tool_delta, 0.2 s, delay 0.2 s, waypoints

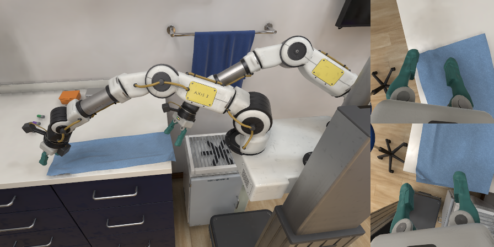R -41 551 583, -48 82 -31, -55 0 84, 62. L -455 559 491, -54 84 3, 31 16 94, 40. Camera 1523, 1 64 77, 100 -1 0

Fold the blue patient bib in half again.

R500500500500500500500 L500514493500499500500
